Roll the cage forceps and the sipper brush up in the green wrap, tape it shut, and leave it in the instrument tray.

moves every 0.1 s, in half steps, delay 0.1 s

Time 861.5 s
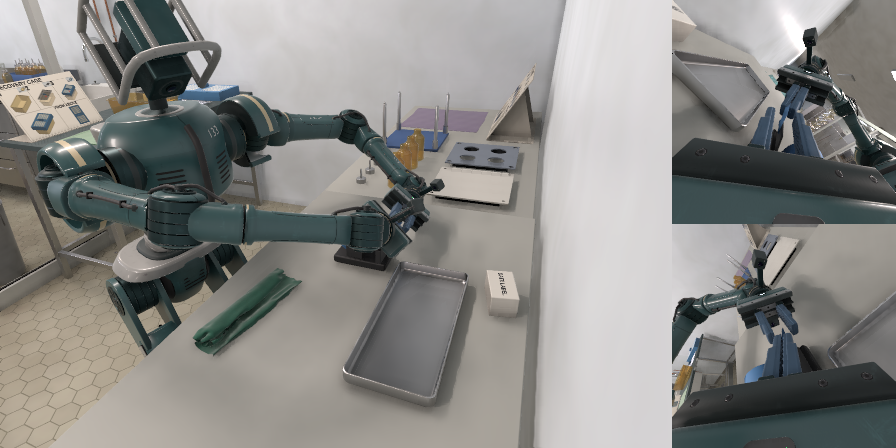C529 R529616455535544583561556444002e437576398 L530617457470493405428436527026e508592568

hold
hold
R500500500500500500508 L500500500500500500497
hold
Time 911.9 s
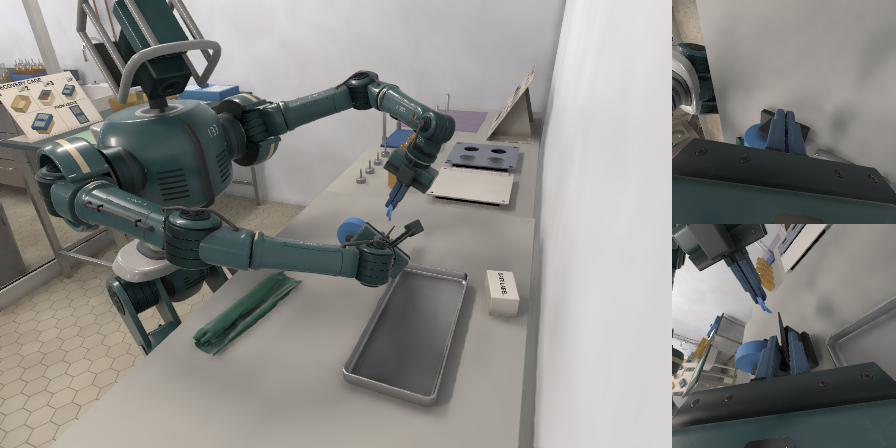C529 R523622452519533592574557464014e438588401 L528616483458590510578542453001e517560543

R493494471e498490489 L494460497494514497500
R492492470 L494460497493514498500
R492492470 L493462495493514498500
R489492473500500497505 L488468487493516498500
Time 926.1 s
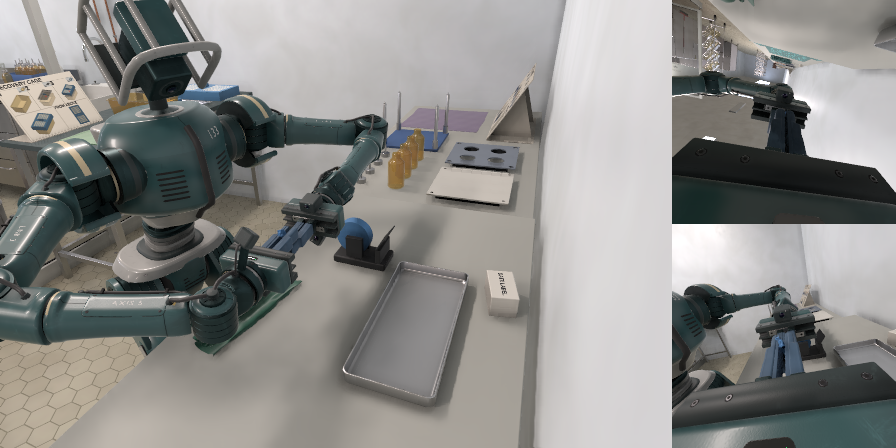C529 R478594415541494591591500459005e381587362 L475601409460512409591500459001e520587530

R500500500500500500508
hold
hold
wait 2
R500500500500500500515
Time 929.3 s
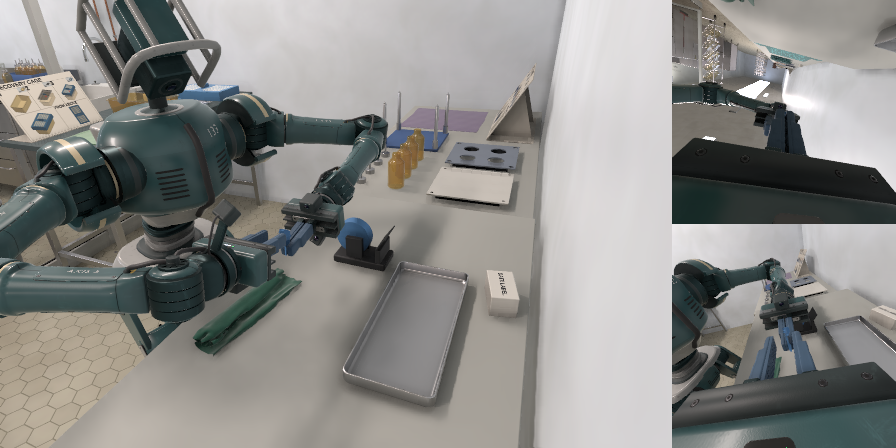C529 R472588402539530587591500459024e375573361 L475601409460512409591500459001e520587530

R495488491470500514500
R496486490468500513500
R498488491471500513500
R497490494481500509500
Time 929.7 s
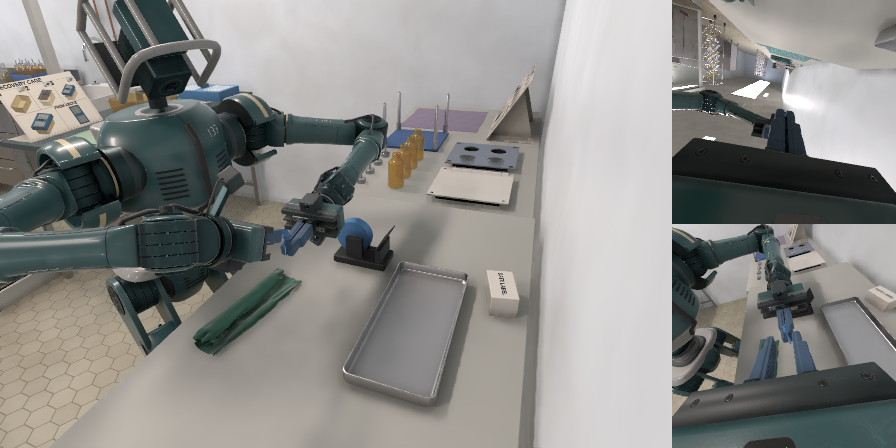C529 R471585400535550579591500459024e377564362 L475601409460512409591500459001e520587530

hold
hold
hold
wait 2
R503500506500500500503
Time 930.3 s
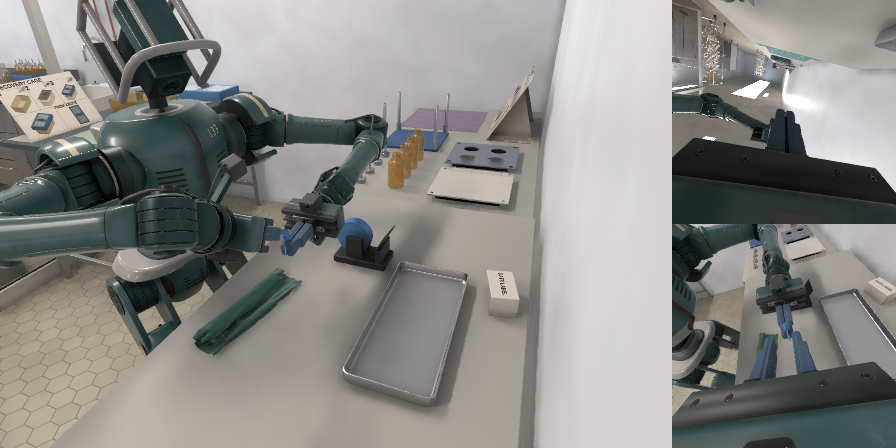C529 R471585400535552578591500459024e377563363 L475601409460512409591500459001e520587530

R505502512
R506502516500500500497
R508502517
R508502515
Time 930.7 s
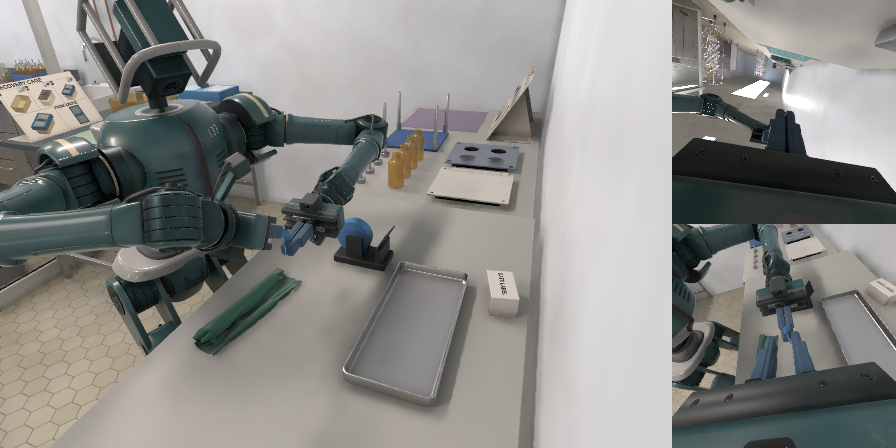C529 R472586403535552578591500459021e378563363 L475601409460512409591500459001e520587530

R508502515
R506504513e506494503
R506506513e506494503
R506506513500500500503
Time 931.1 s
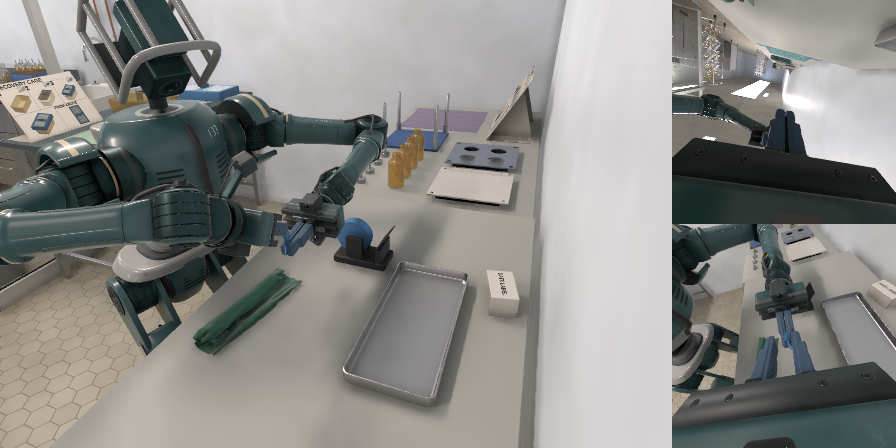C529 R474587406535552578591500459021e379562363 L475601409460512409591500459001e520587530

R506508516
R506508516500500500496
R506508513
hold
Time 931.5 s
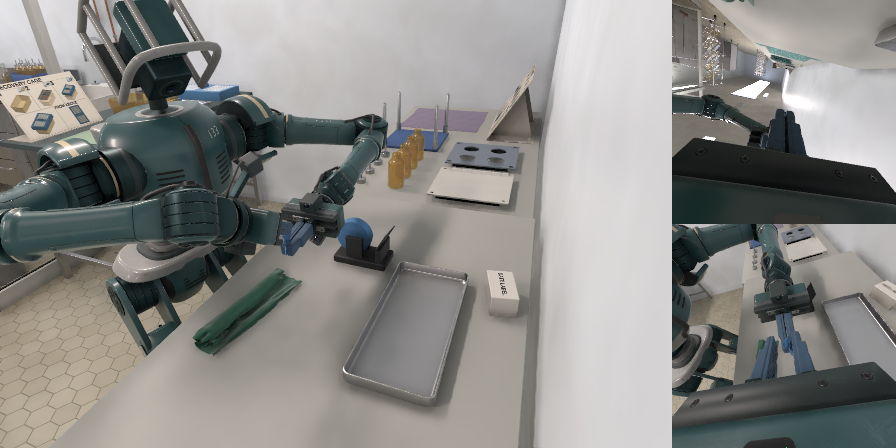C529 R475588409535552578591500459020e380563363 L475601409460512409591500459001e520587530

hold
hold
R500500500500500500496
hold
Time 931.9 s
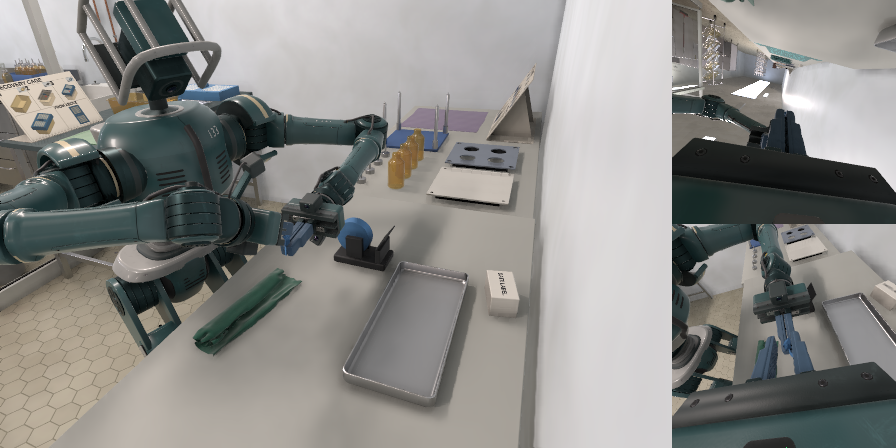C529 R475588409535552578591500459016e381563363 L475601409460512409591500459001e520587530

R500500500500500500497
hold
R500500500500500500497
hold
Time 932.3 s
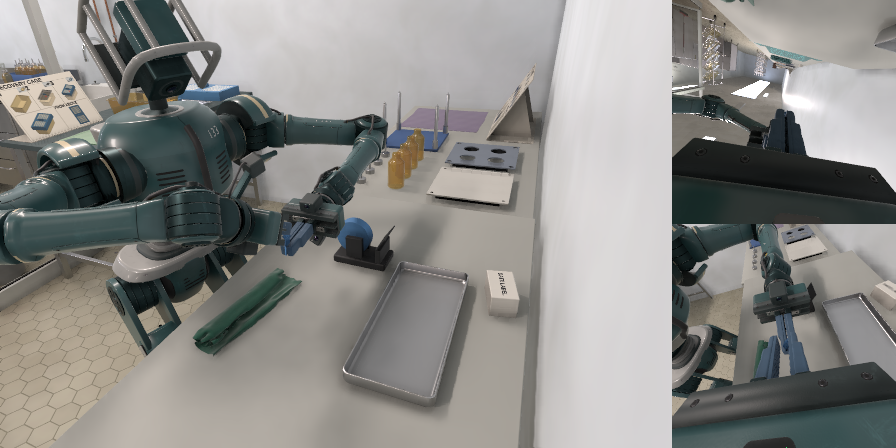C529 R475588409535552578591500459010e381563363 L475601409460512409591500459001e520587530

hold
hold
R500500500500500500497
hold
R500500500500500500497
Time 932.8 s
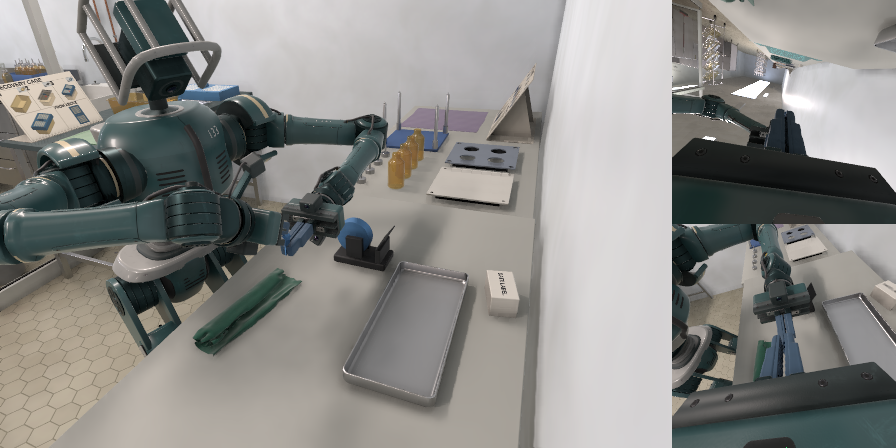C529 R475588409535552578591500459005e381563363 L475601409460512409591500459001e520587530

hold
hold
hold
hold
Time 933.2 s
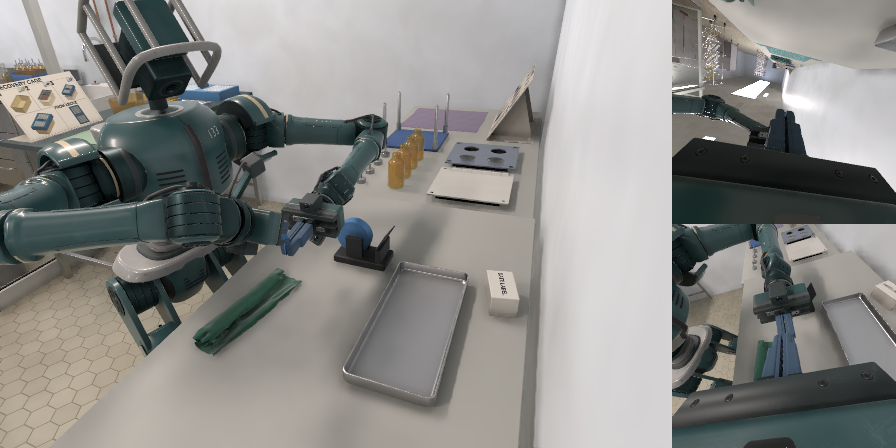C529 R475588409535552578591500459001e381563363 L475601409460512409591500459001e520587530

hold
R500500500500500500505
R500500500496500501500
R501498501488500505500
R501498504483500508500
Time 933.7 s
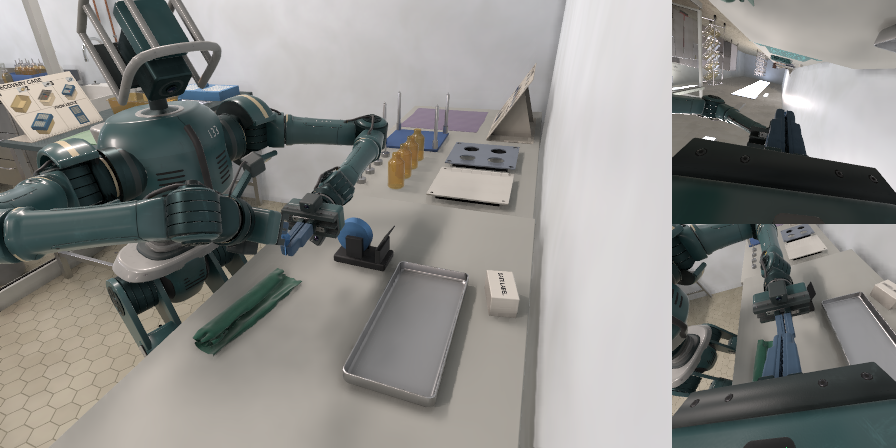C529 R475588409534555576591500459002e381561364 L475601409460512409591500459001e520587530

R501500504480500508500
R501500504480500508500
R503500503481500509500
R503500503481500509500
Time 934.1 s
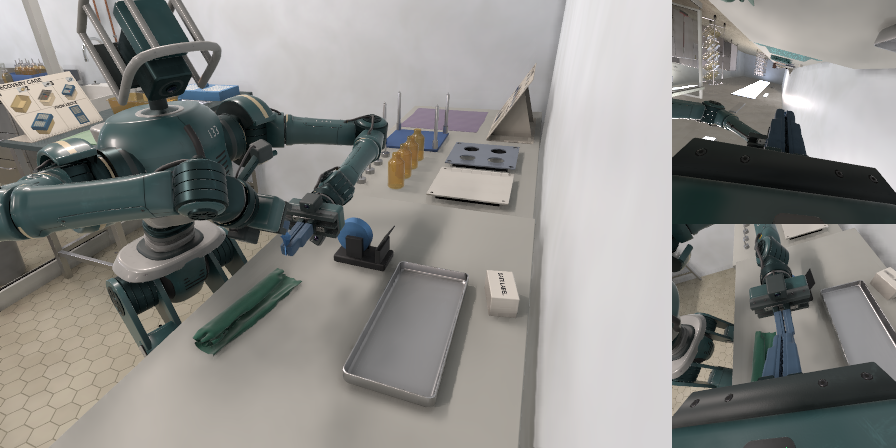C529 R475588410531567568591500459002e384556366 L475601409460512409591500459001e520587530

R501500501481500509500
R500498503481500509500
R501498501481500509500e516464518
R501498501478500509500
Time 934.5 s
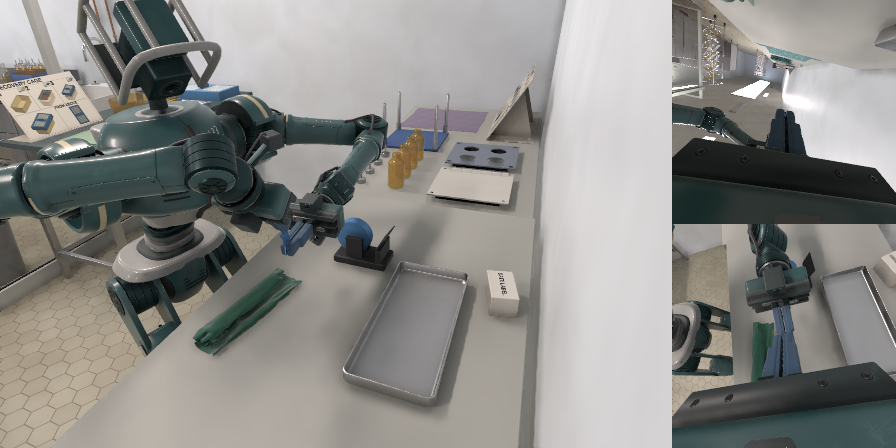C529 R476588411526577558591500459002e387549368 L475601409460512409591500459001e520587530

R501496501478500509500
R501496501481500509500
R501496499481500509500
R500496500481500509500
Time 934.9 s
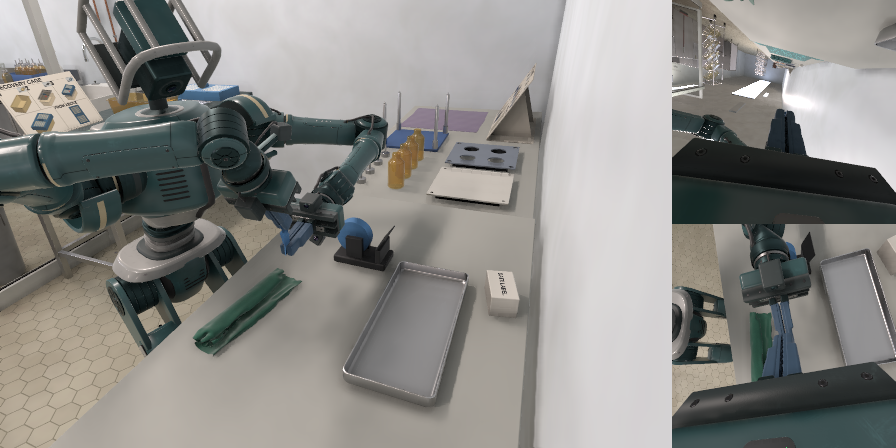C529 R476588411520586547591500459002e391543372 L475601409460512409591500459001e520587530

R501494501480500508500
R501494501484500506500
hold
hold
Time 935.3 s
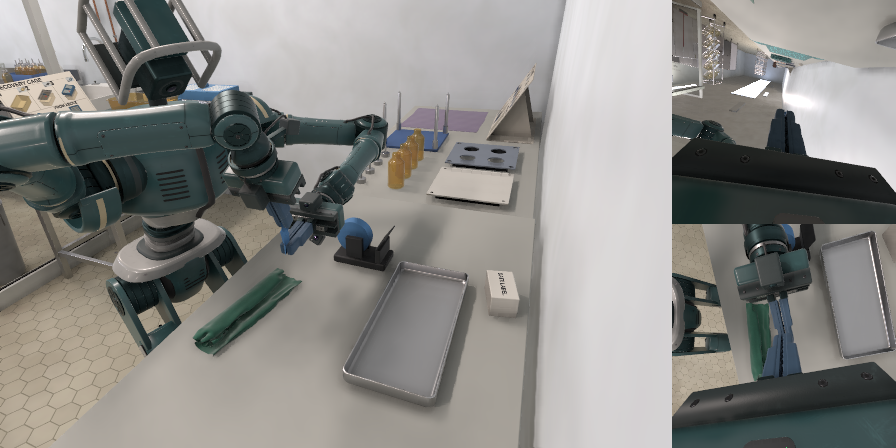C529 R476587411517591537591500459002e393540376 L475600409460511409591500459001e520587530

hold
R499498499507500496500
R499498499517500492500
R497500497522500491500
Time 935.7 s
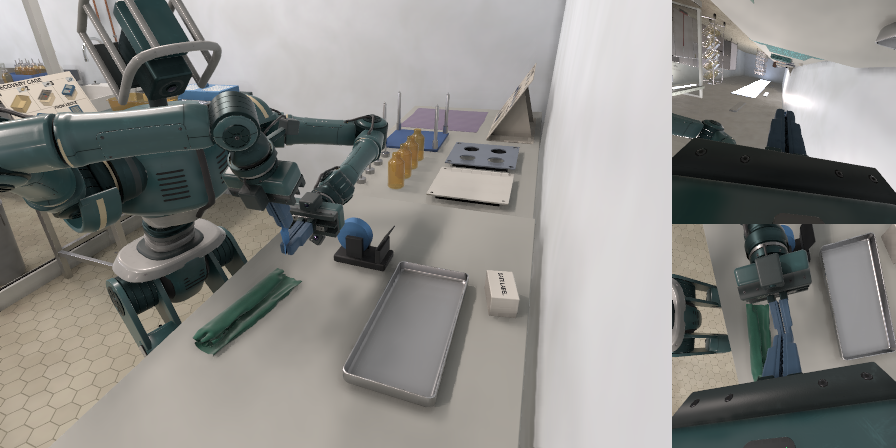C529 R476587411519589542591500459002e392542374 L475600409460511409591500459001e520587530

R497500497522500491500
R500500500522500491500
R500502500520500490514
R499502499513500494506
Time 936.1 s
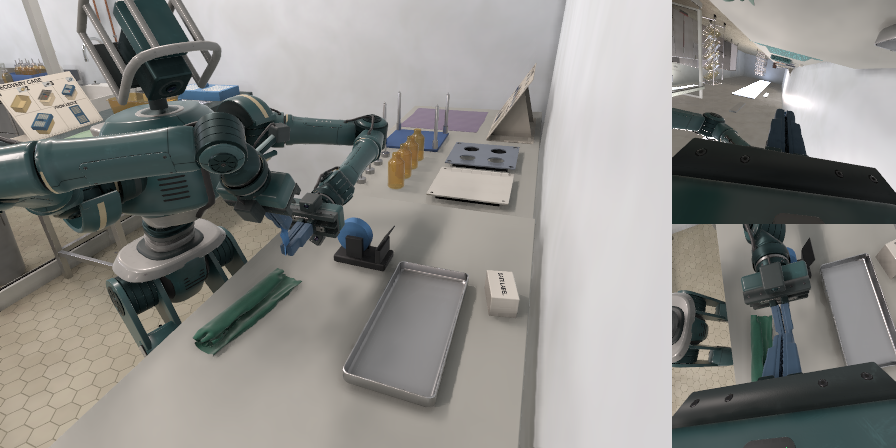C529 R476588411525580555591500459004e388548369 L475601409460512409591500459001e520587530

hold
hold
R501500501500500500507
hold
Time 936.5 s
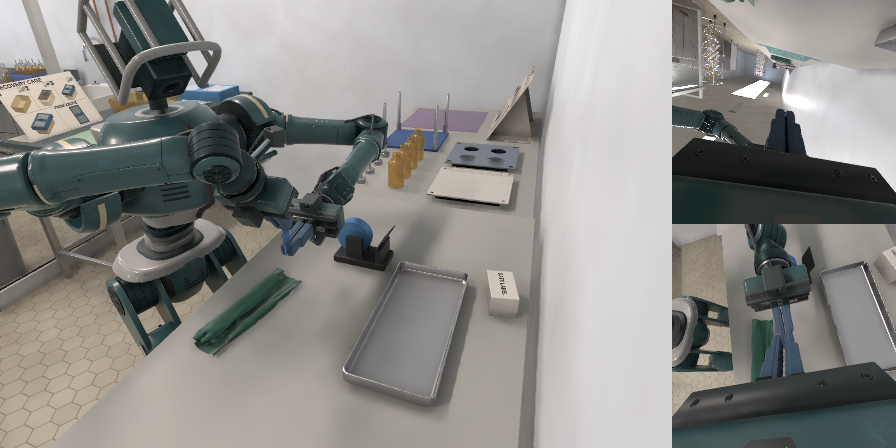C529 R476588411526578557591500459008e387549369 L475601409460512409591500459001e520587530

hold
hold
R500500500500500500506
hold
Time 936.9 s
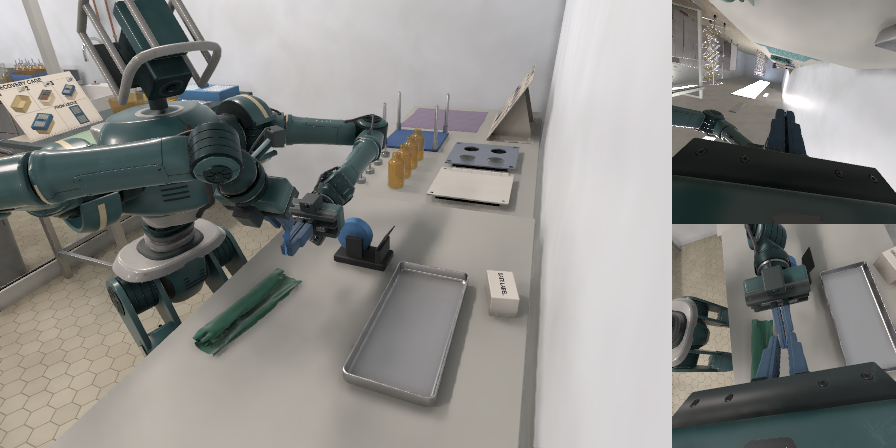C529 R476588411526578557591500459018e387549369 L475601409460512409591500459001e520587530

R500500500499500501500
R499498499491500505500
R499496499481500509500e513466518
R499494499477500510500
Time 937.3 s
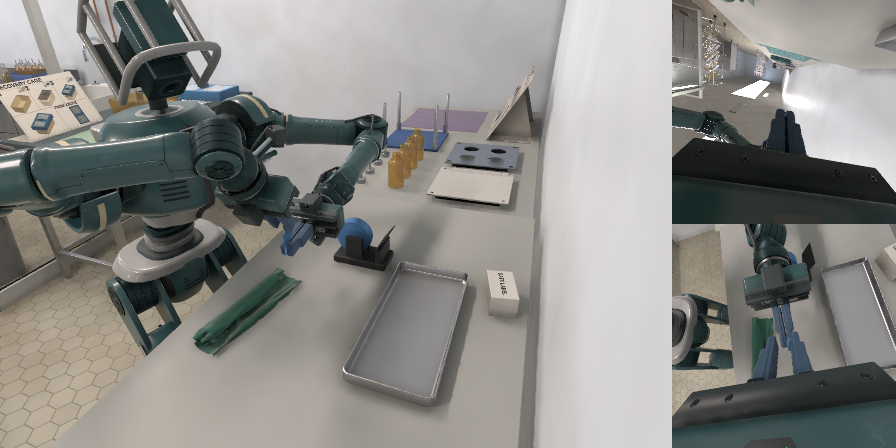C529 R476588411523582552591500459018e389546370 L475601409460512409591500459001e520587530

R500492500475500512500
R500494497474500510500
R500492497474500510500
R499492499475500512500
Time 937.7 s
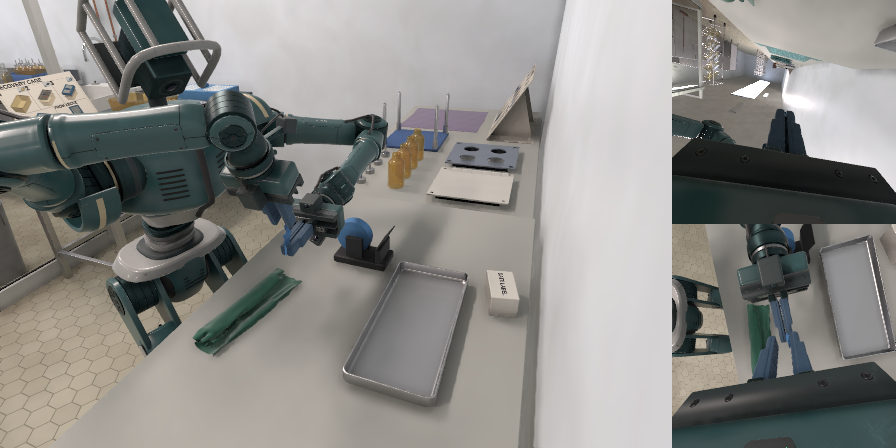C529 R476586410516592536591500459018e393539376 L475601409460512409591500459001e520587530

R499492499475500512500
R499492499475500512500
R497492497477500510500
R500490497477500510500
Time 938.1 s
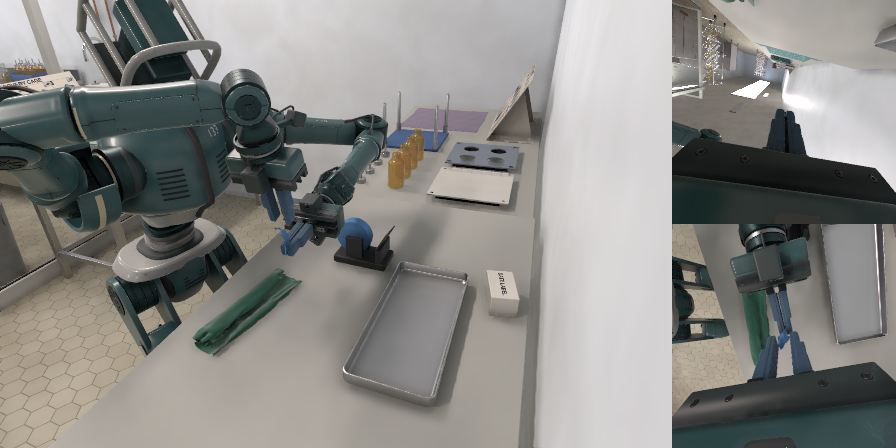C529 R475584410509598520591500459018e397533381 L475601409460512409591500459001e520587530

R500492497477500510500e519472536
R500496500484500506500
hold
hold
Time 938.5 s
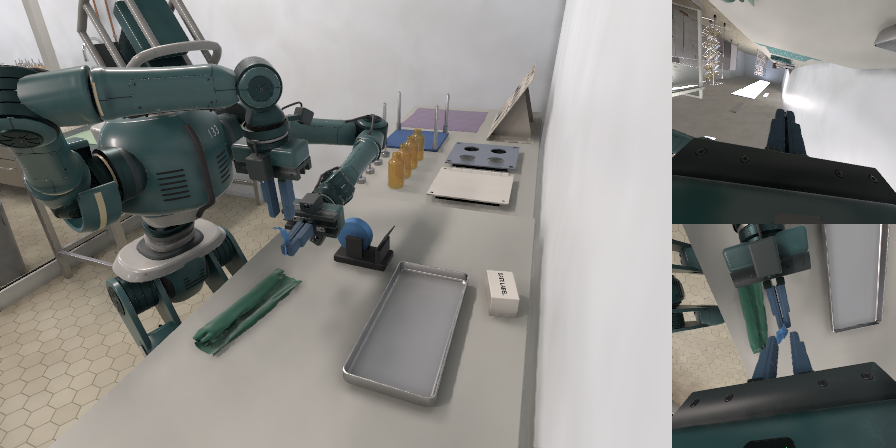C529 R475583410504600509591500459018e400529386 L475601409460512409591500459001e520587530

hold
hold
R500500500500500500505
R497502500500500500511
R496504498
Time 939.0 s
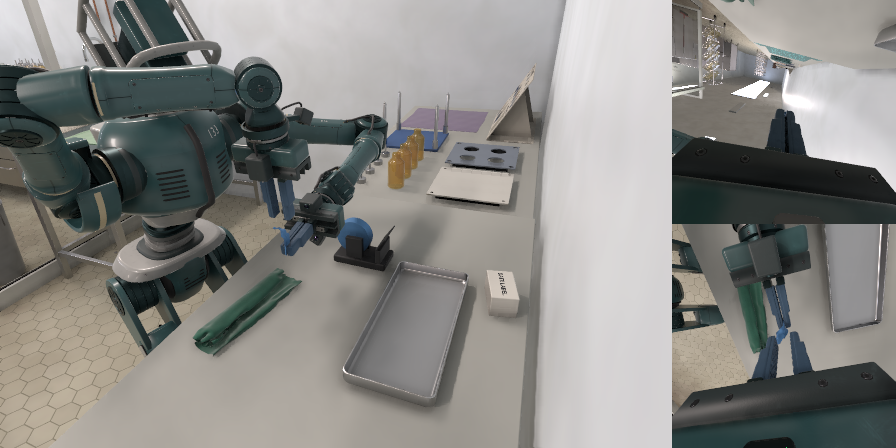C529 R475583410504600509591500459027e400529386 L475601409460512409591500459001e520587530

R494504500500500500505
R494504500
hold
R499508499
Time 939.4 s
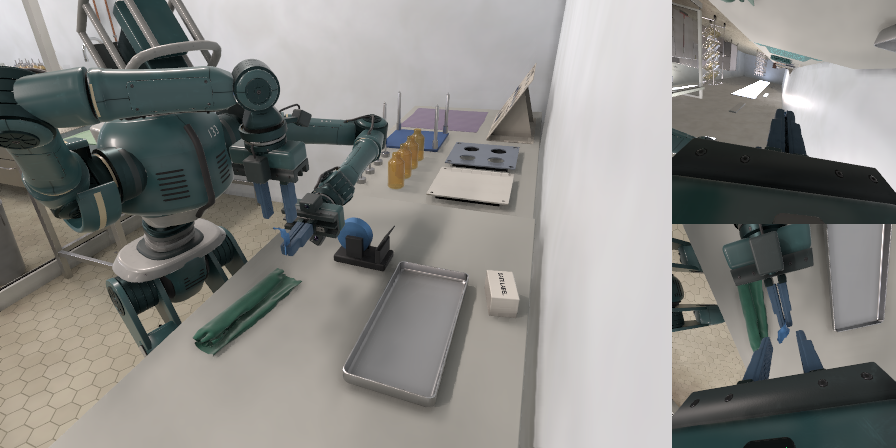C529 R474584410504600509591500459034e399529386 L475601409460512409591500459001e520587530

R500514500
R500518500
R501518501
R500520503
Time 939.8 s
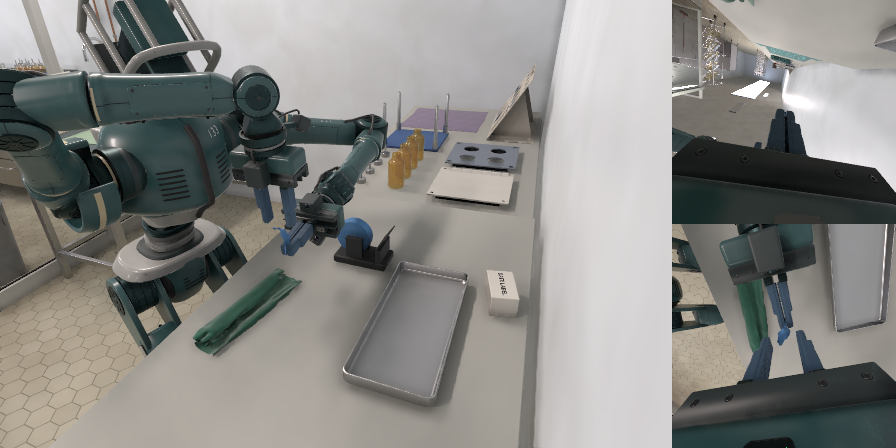C529 R474587410504600509591500459034e399530385 L475601409460512409591500459001e520587530

R500520503
R500520500
R500520500
R500520500
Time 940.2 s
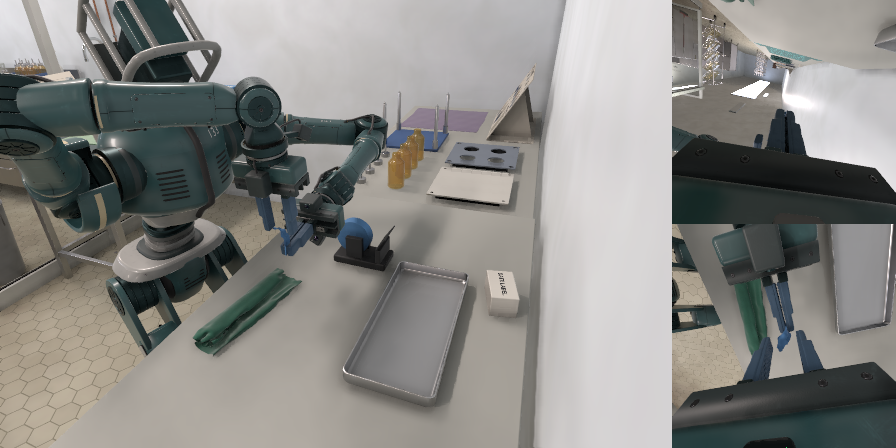C529 R474591410504600509591500459034e400532384 L475601409460512409591500459001e520587530

R503518500500500500496
hold
R503502500500500500495
R501496501500500500496
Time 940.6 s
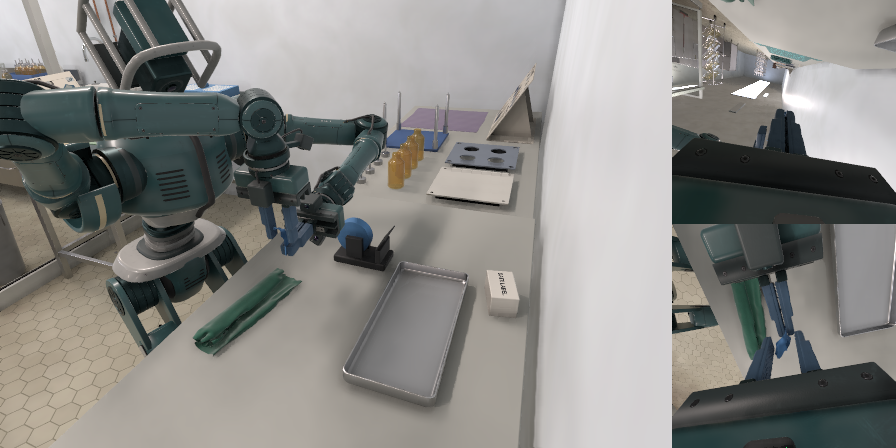C529 R475594410504600509591500459027e400533384 L475601409460512409591500459001e520587530

R501496501500500500495
R501496501
R501496501500500500496
R500496500
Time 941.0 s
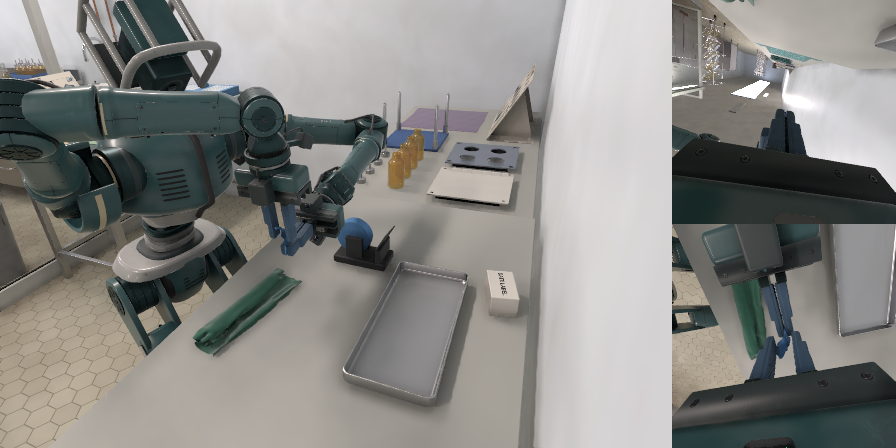C529 R475593410504600509591500459019e401532384 L475601409460512409591500459001e520587530

R501496499
hold
R501498501500500500495
R501498501
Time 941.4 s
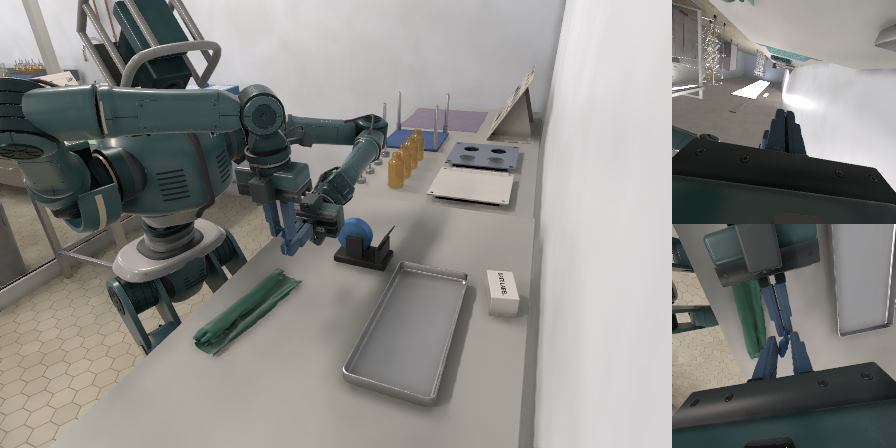C529 R475593410504600509591500459014e401532384 L475601409460512409591500459001e520587530

hold
R501498501
R501496501500500500496
hold
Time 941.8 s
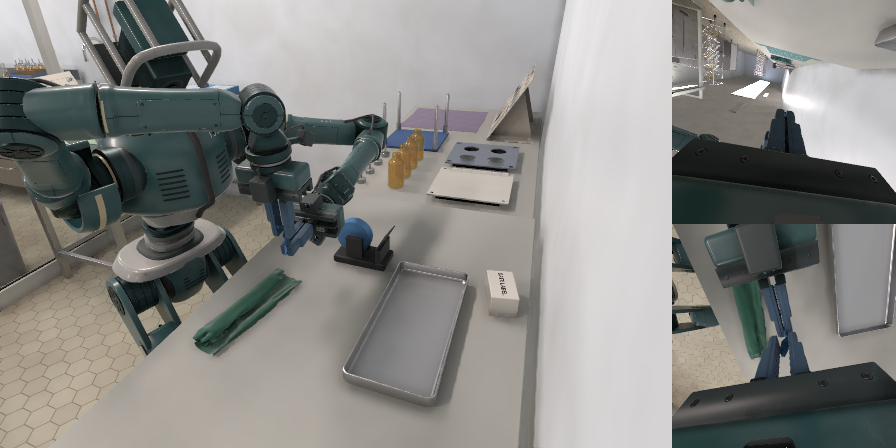C529 R475592411504600509591500459010e401532384 L475601409460512409591500459001e520587530

R501496501
R503496500500500500497
hold
hold
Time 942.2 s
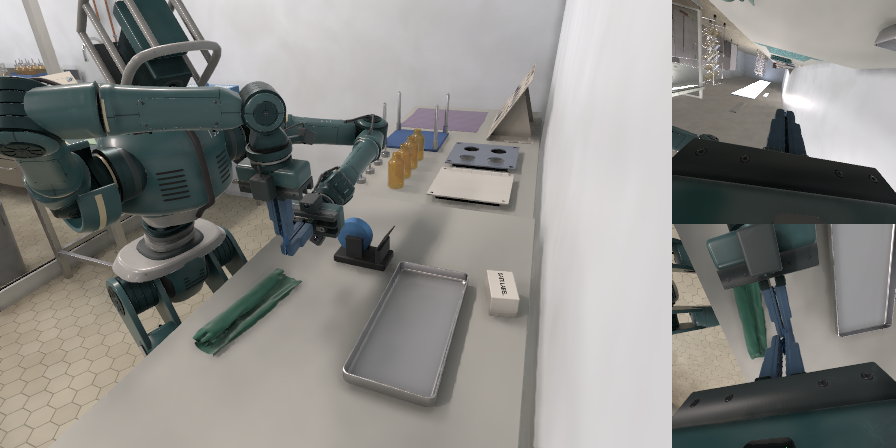C529 R476592411504600509591500459005e401532385 L475601409460512409591500459001e520587531

R500498500500500500503
hold
R500498500500500500503
R500498500500500500497
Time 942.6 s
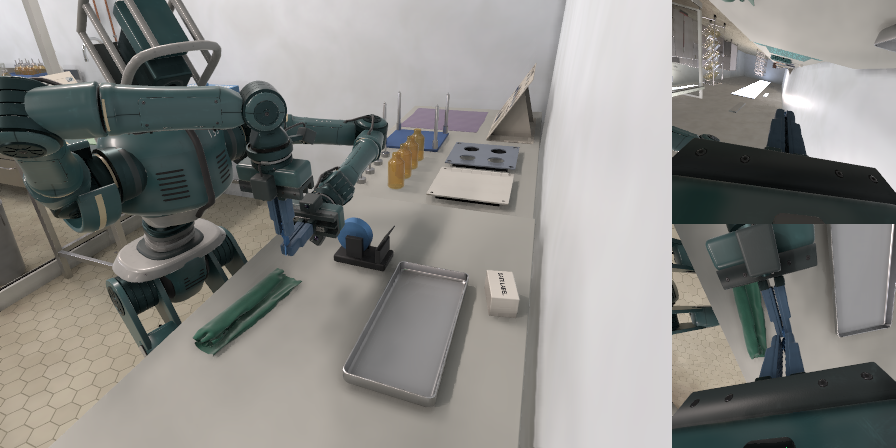C529 R476591411504600509591500459006e401532385 L475601409460512409591500459001e520587530

hold
R500498500500500500505
hold
R500500500500500500497
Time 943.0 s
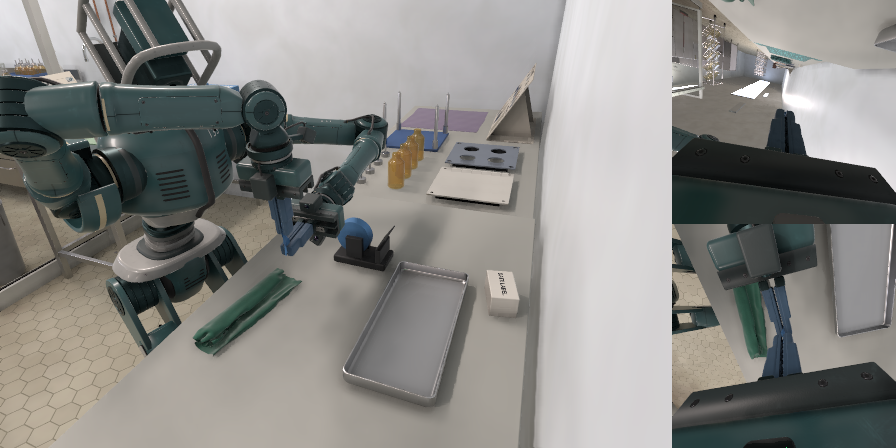C529 R476591411504600509591500459003e401532385 L475601409460512409591500459001e520587530

hold
R500500500
hold
R500498500
R500498500500500500505
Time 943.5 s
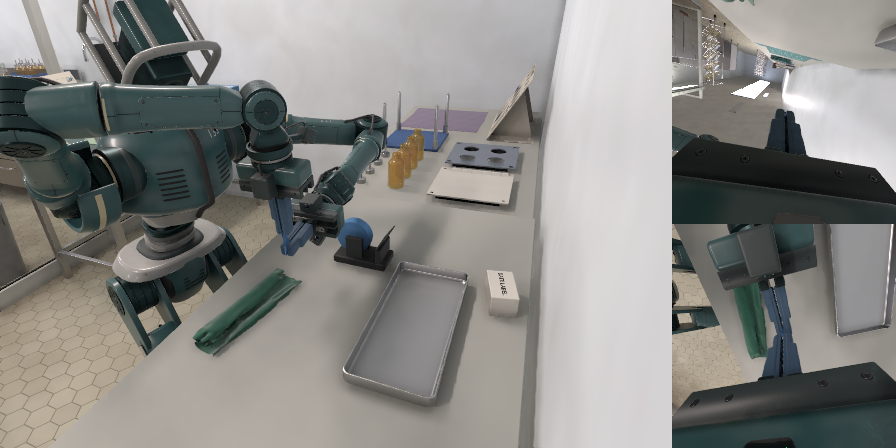C529 R476591411504600509591500459001e401532385 L475601409460512409591500459001e520587530

hold
hold
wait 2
L500500500500500500514
L500500500500500500507
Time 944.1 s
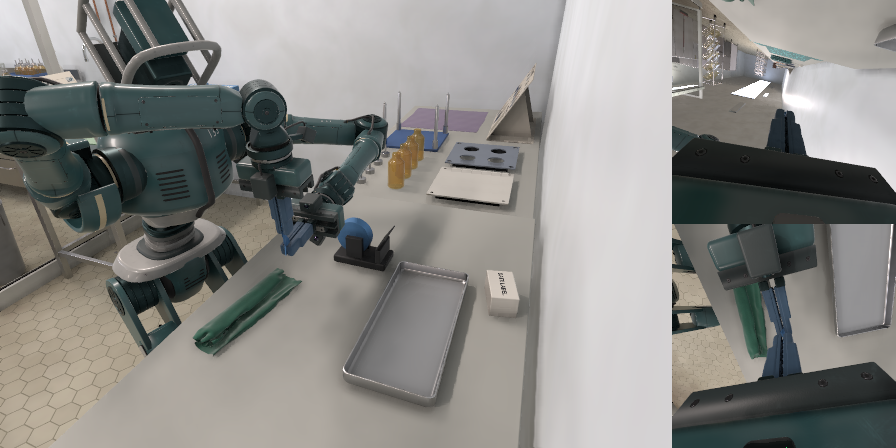C529 R476591411504600509591500459002e401532385 L475601409460512409591500459007e520587530

hold
hold
L500500500500500500506
hold
